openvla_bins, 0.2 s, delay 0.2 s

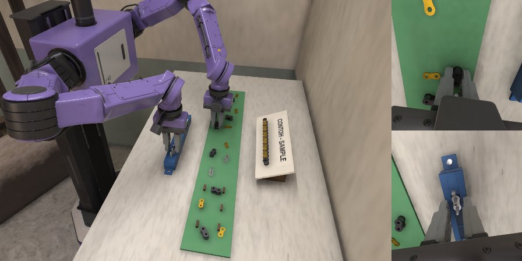R -72 49 888, 0 79 62, -98 -11 14, 22. L 78 -26 1030, 0 78 62, -97 -15 20, 14. Base. Camera 643, 0 -78 -62

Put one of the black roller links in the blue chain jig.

128 119 121 128 128 128 60 128 119 121 128 127 127 25 128 128 128
